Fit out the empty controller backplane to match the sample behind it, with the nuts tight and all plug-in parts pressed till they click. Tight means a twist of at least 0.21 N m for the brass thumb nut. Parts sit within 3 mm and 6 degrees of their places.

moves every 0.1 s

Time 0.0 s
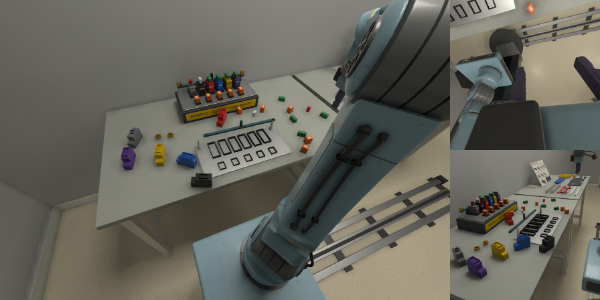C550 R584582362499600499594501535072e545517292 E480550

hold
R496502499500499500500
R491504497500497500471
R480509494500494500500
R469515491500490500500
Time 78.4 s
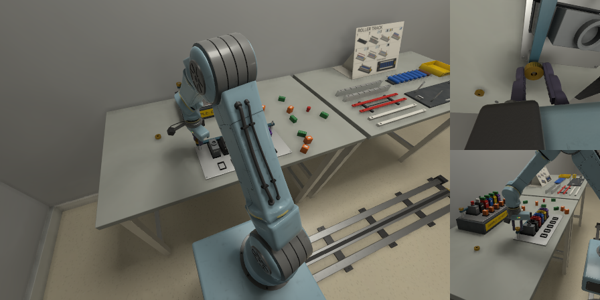C550 R469639380500600499557499418027e498535326 E480550

R507501504500556500500
R508501502500555499500
R508501501500555499500
R508500499500557499500
R508500498501557499500
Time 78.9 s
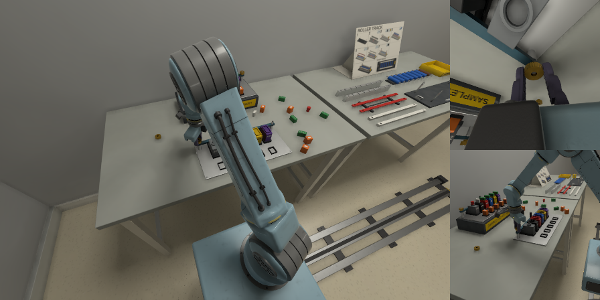C550 R472639381501600499457499410027e491536321 E480550

R507500496501556500500
R506500495500555500500
R505500494500556499500
R504499494500555499500
R502500494500550499500e475509485
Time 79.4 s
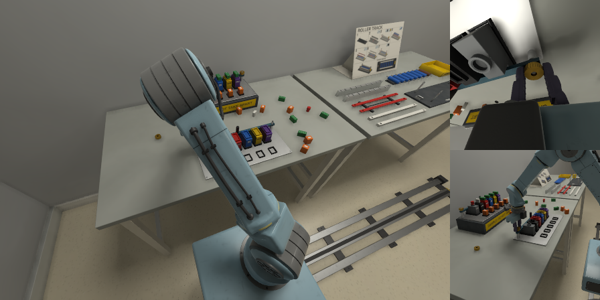C550 R474640378500600499401500489027e481538315 E480550

R501500494500543499500e465516481
R500499496500526499500e471514485
R500499498501510499500e487507493
hold
hold
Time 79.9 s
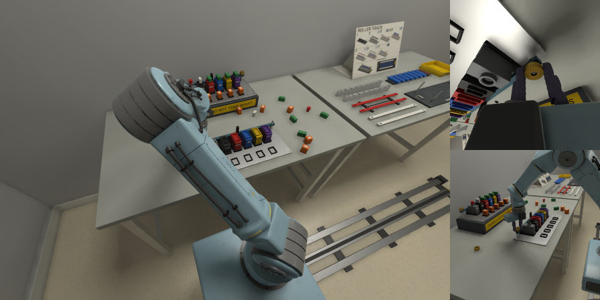C550 R474639377501600500403501522027e471543310 E480550

R500499500500499500511
hold
hold
R500500500
R500500500500499500500
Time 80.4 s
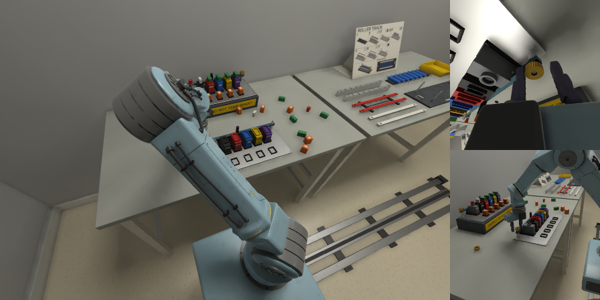C550 R474639377501600500402501521038e471543310 E480550

R502500501499487500500e498502501
R504500504499471500500
R502501506500457500500
R500500507500450500500
R497500507500446500500
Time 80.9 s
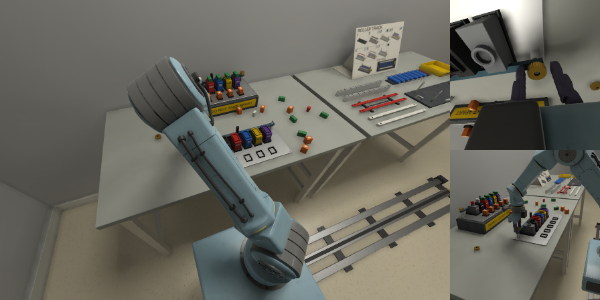C550 R475639380501600499411501454038e476541313 E480550

R496500507499445500500
R494499506499445500500
R493500505499444500500
R492500503500446501500
R492500501500445501500
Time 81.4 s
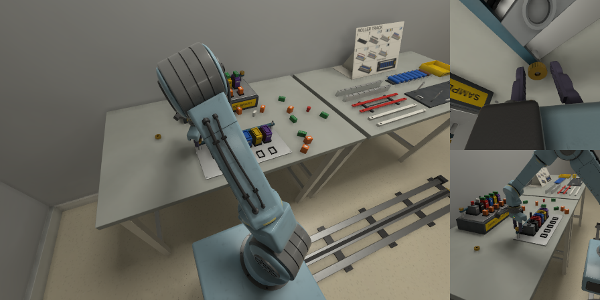C550 R472639382501600499484499401038e486538320 E480550

R492500499499445500500
R492500498499445500500
R493500496500446500500
R493500495500444500500
R494500493500445500500
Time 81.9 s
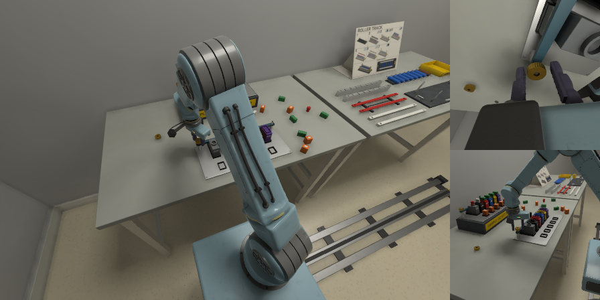C550 R467639381501600499583499444038e493536324 E480550

R496500493500445500500
R499499492500445500500
R500500492499444500500
R501500492499446500500
R503500492500445500500
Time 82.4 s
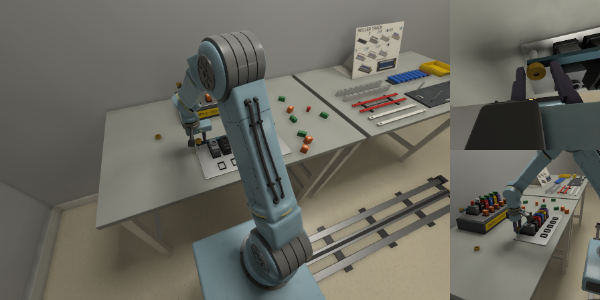C550 R467639376501600499590500543038e502534326 E480550

R505500493500445500500
R506500494500445500500
R507500496500445500500
R508500497500445500500
R508500499500445500500
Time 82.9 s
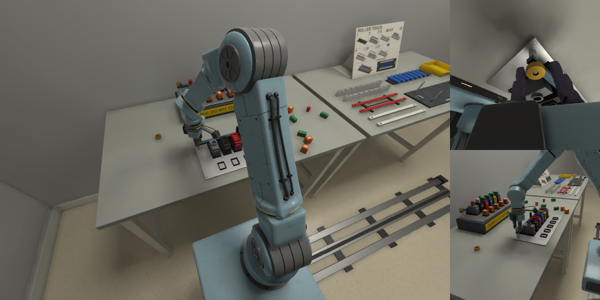C550 R471639374501600499508501600038e511533329 E480550

R508500500499445500500
R508500502499446500500
R508500504500445500500
R507500505500444500500
R505501506499445500500
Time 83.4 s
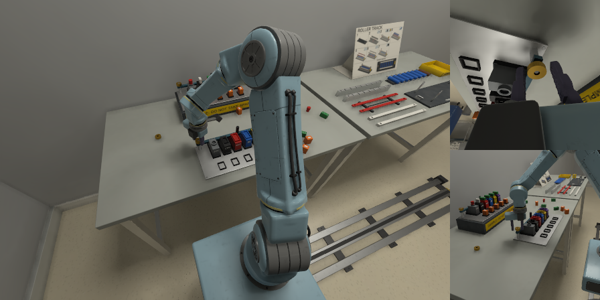C550 R474639375501600499425501566038e521535334 E480550

R504501508499446500500
R502500508499447500500e519511515
R499500506500452500500e518512515
R497501506500457501462e513511514
R497500504500472501500
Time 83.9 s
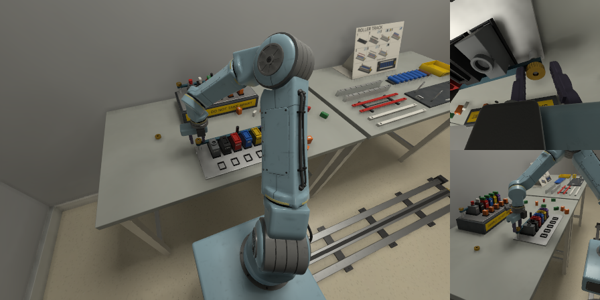C550 R474639379500600499403500474033e530541342 E480550

hold
hold
R501500500499500499500
hold
R501500500500501500500
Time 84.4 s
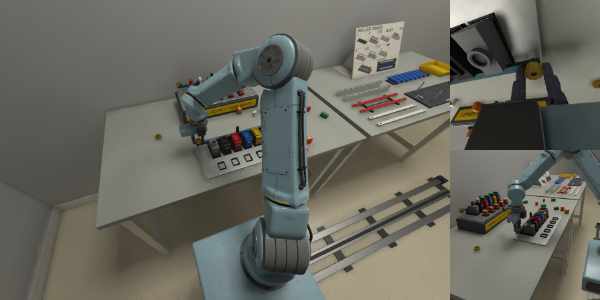C550 R474639379501600499405500469026e530541343 E480550

R501500499500513500500
R502500497500530500500
R501500495501543500500
R500500494501550499500
R499500494500554500500
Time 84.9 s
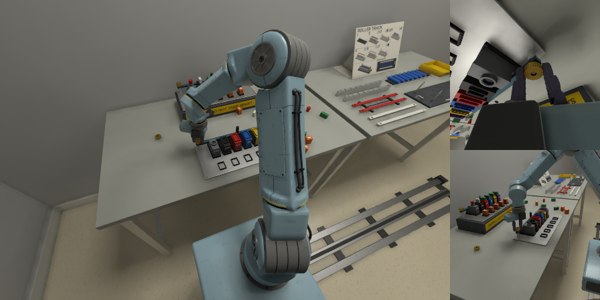C550 R474639377500600499406501535026e526538339 E480550

R498500495500555500500
R496500496500555499500
R495500496500556499500
R494500497501556500500
R494500499501557500500
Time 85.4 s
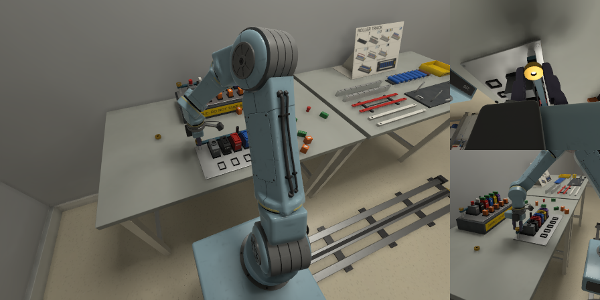C550 R472639375500600499482501598026e517534333 E480550

R493500500500557500500
R493500502500559500500
R494500503500558500500
R495500505500557500500
R496500506500558499500
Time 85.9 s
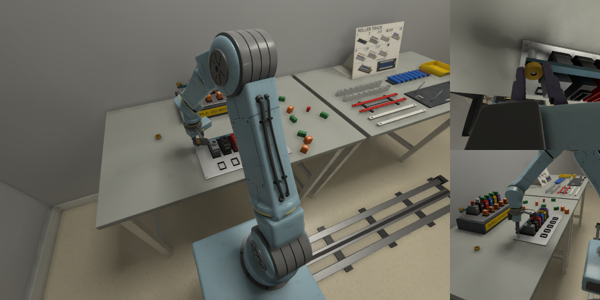C550 R468640376500600499579500561026e507534328 E480550

R497500507500558499500
R498500508501558500500
R500500508501557500500
R501500508501558499500
R503500508501558499500
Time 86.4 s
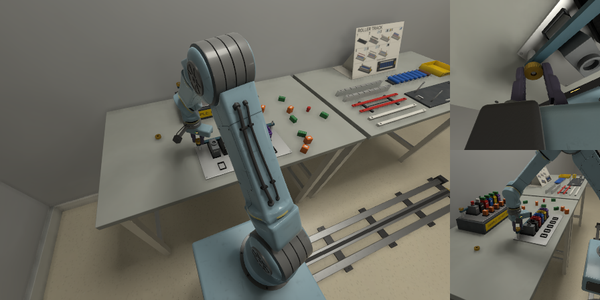C550 R468640379500600499591499458026e497535325 E480550

R504500507501558499500
R506500506500558500500
R507500505500558500500
R508500503500558499500
R508500502501557499500
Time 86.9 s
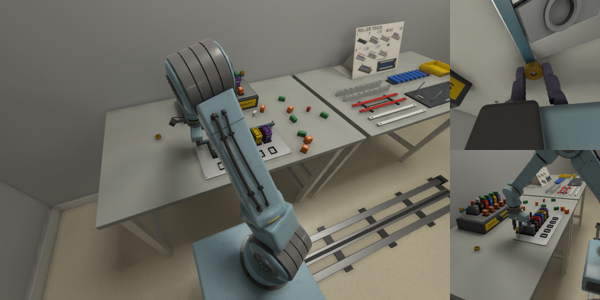C550 R471640381500600499505499400026e489537321 E480550

R508500500501559499500e486503491
R508500498500559499500
R507500497500558500500
R506500496500555499500
R505500496500549499500
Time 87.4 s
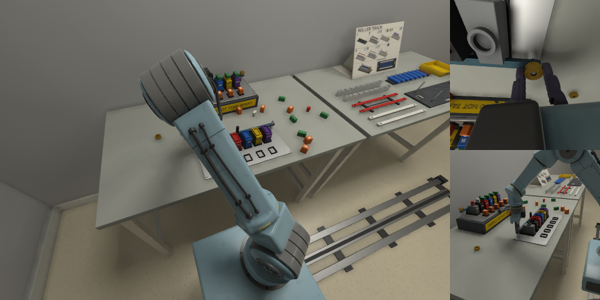C550 R473640380500600499421500439026e480539316 E480550

R503500496501538500500
R502500498501520499500
R501500499500505499500
R501500500
hold
R501500500500499500512
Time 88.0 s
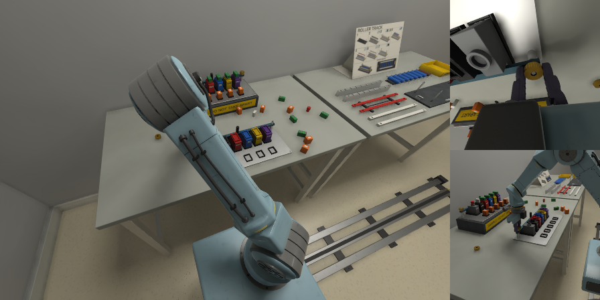C550 R474640379500600499405500470026e476540313 E480550

hold
hold
R500500500500500499500
R500500501500494499500
R501500503500478500500
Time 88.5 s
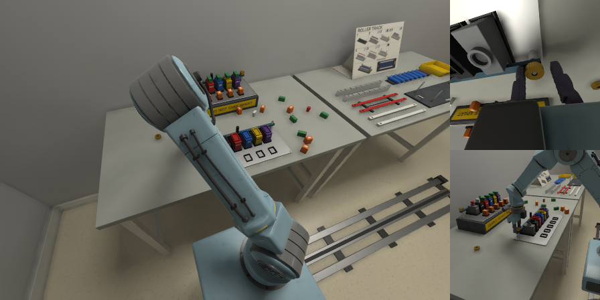C550 R474640379501600499407501463038e477540314 E480550

R501500506500462500500
R498500507499450500500
R494500506499445500500
R492500505500442500500
R491500503500442500500
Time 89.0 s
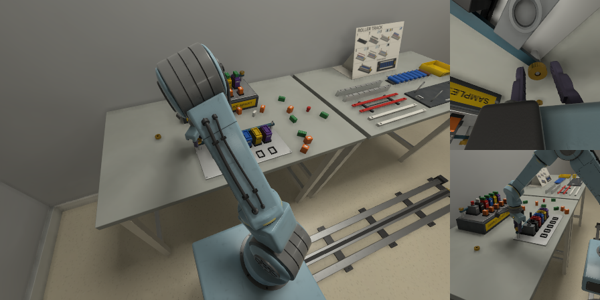C550 R472640382501600500480500402038e485538320 E480550

R491500500499443500500
R492500498499443500500
R492500497499443500500
R492500496499442500500
R494500494500442500500
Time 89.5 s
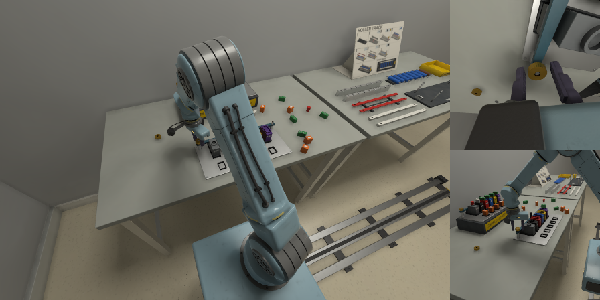C550 R468640381501600499577499437038e493537324 E480550

R496500492500442500500
R497500491499443500500
R499500491499442500500
R501500491500442500500
R503500492500442500500
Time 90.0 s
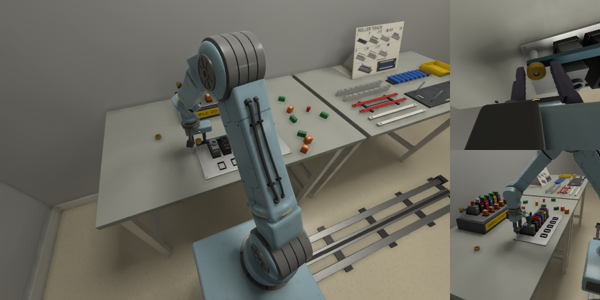C550 R467640377501600499596499529038e502535327 E480550

R505500493499443500500
R506500494499443500500
R507500495500442500500
R508500497500442500500
R509500499499443500500
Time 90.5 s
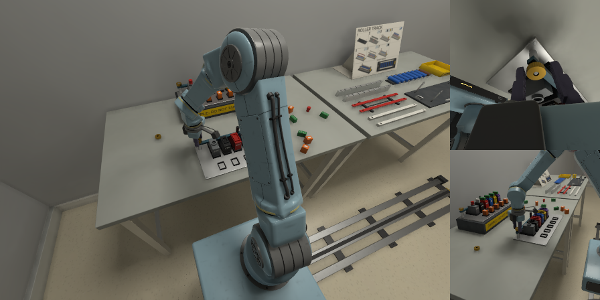C550 R470640374501600500519500598038e512534330 E480550

R509500500499444500500
R508500502500445501500e522504511
R507500504500445501500e522505513
R507500506499446500500e519507513
R505500506499446500500e517508512
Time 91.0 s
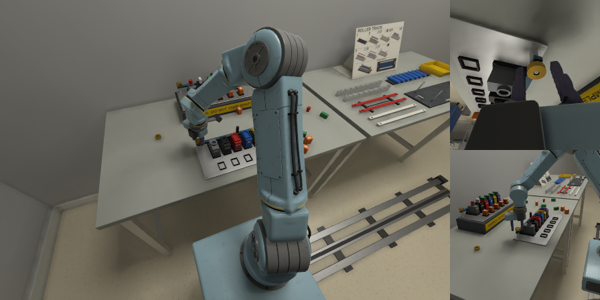C550 R475640376501600499418501558038e523536336 E480550

R504501507500446500500e517509513
R502500508500447500500
R499500507499452500500
R497500506499457500462
R497500503500473500500
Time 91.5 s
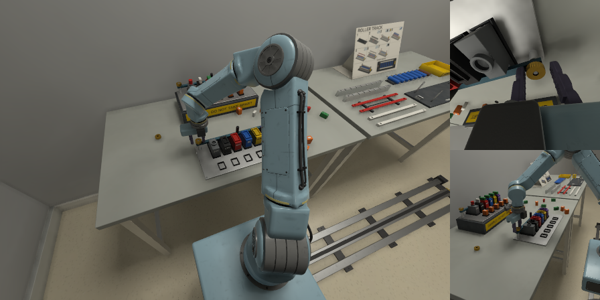C550 R475640379501600499402501479037e530541343 E480550

hold
R499501500500498500500
hold
hold
R501501500500502500500
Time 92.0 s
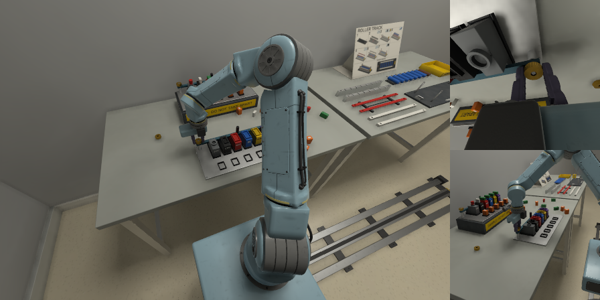C550 R474640379501600499405501469026e530542343 E480550

R502501499500515500500
R502501497500531500500
R501501495500543500500
R500501495500550500500
R499501494500553500500
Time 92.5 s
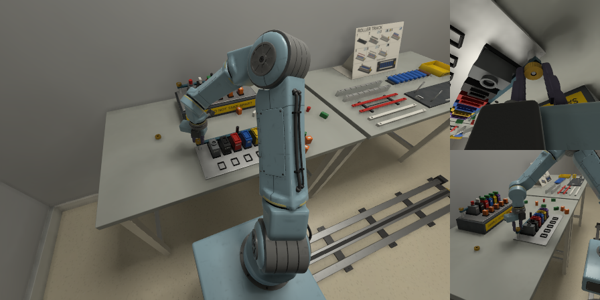C550 R474640377501600499404501527026e526538340 E480550

R498501495501555500500
R496501495501556500500
R495501496500556500500
R495501498500556500500
R494501499500557499500
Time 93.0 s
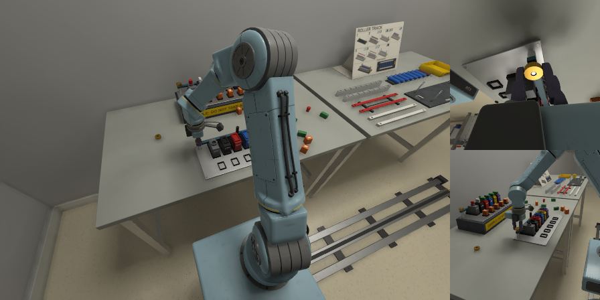C550 R472640375500600499485501599026e517535333 E480550

R494500501500557499500
R494500502501558499500
R494501503501559499500
R495500505501558500500
R496500506501557500500
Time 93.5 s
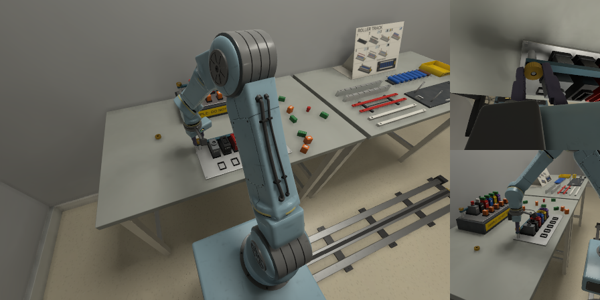C550 R468640376500600499581500559026e507534329 E480550

R497500507501557500500
R499500507501557499500
R500500508501558499500
R502500508500558499500
R503500507500558499500
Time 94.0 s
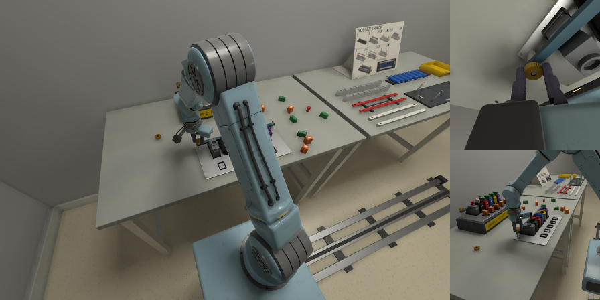C550 R468640379500600499590499456026e498535325 E480550

R505500507501558499500
R506500506501558499500
R507500504500558499500
R507500503500557499500
R508500501500557499500
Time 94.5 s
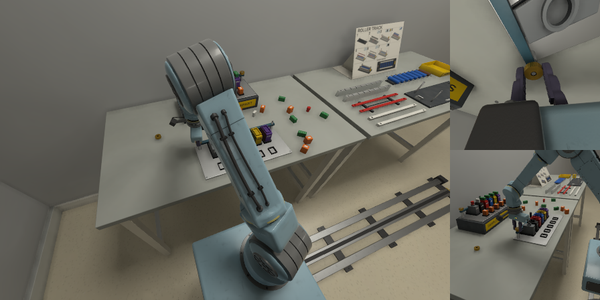C550 R471640381500600499502499400026e489537321 E480550

R508500500500558499500e486503492
R508500498500558499500
R507500497501558499500
R506500496500555499500
R505500496500548499500
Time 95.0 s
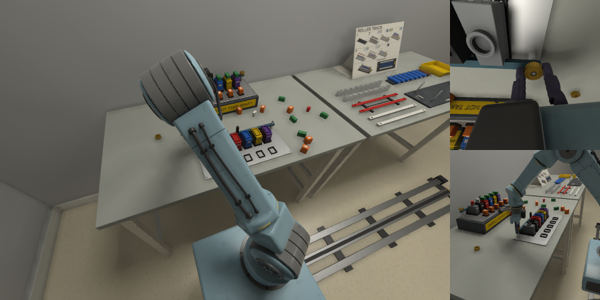C550 R473640380500600499419499441026e480539316 E480550

R503500497501535499500
R502500498501516499500
hold
R501500500500500499500
hold
hold
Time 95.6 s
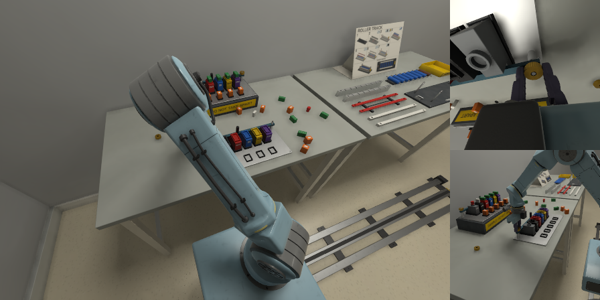C550 R474640379500600499405500470026e477541314 E480550

R501500500500499499512
hold
hold
hold
R500501501500492500500
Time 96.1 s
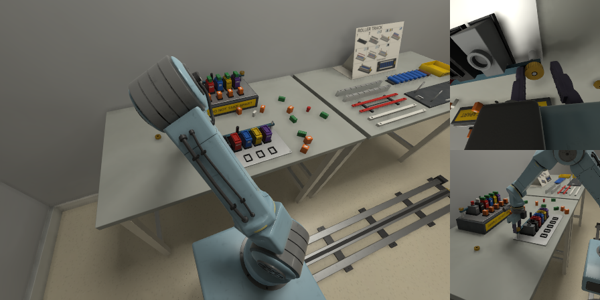C550 R474640379501600499405501468038e476541314 E480550

R502500504500477500500
R501500506500461500500
R497500507499450500500
R494500506499444500500
R492500504500442500500
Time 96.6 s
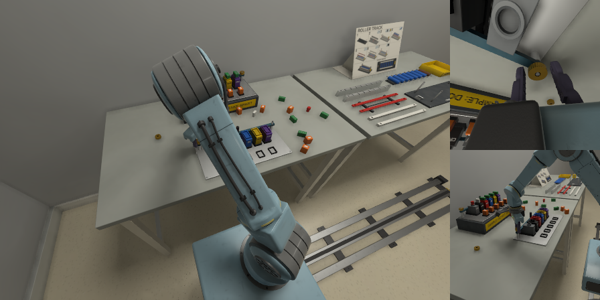C550 R473640382501600499451500413038e484539319 E480550

R491500502500443501500
R491500501499443500500
R492500499499442500500
R492500496500442500500
R493500495500443500500
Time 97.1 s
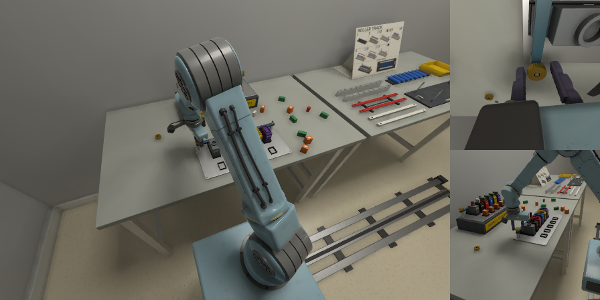C550 R469640382501600499554499416038e492537324 E480550

R494500493499442500500
R496500493499442500500
R497500492500443500500
R499500491500442500500
R501500491500442500500
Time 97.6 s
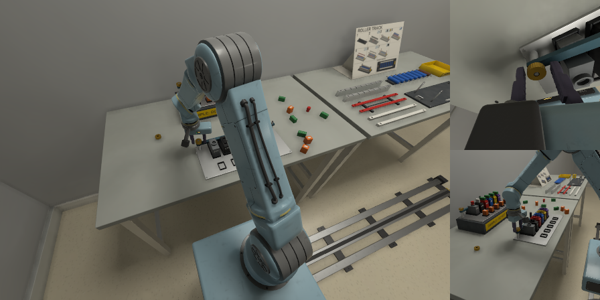C550 R467640378501600499599499510038e500535327 E480550

R503500492500443500500
R505500492499442500500
R506500494499443500500
R508500496500442500500
R508500497500442500500
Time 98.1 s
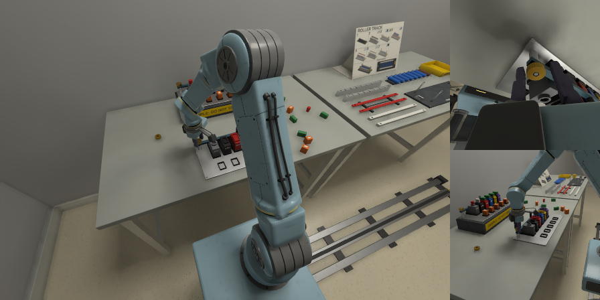C550 R470640374501600499527500596038e510534330 E480550

R509500499500444500500e523502510
R509500500499445500500e522503511
R508500502499445500500e520504510
R506500504500445500500
R506500506500445500500
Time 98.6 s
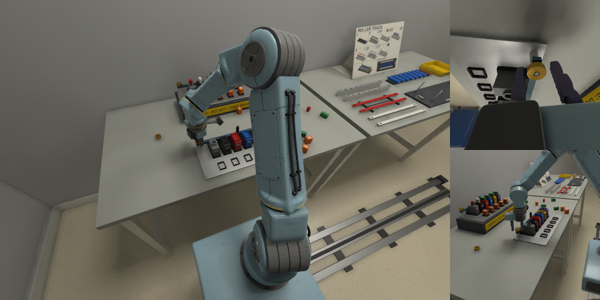C550 R474640375501600500430501572038e521535335 E480550

R506500507499445500500
R504501507499447500500
R502500508499448501500
R499500506499452500500
R497500506500458500462
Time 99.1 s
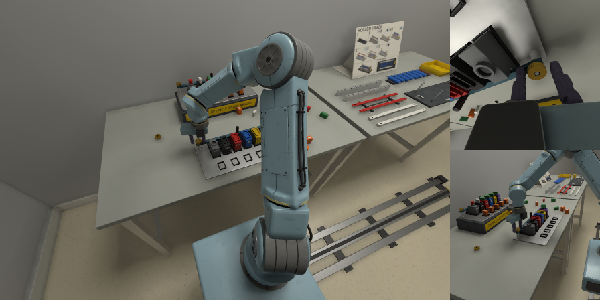C550 R475640378501600499401501484038e529540342 E480550

R496500503500474500500
hold
R501501500500499500500
hold
hold
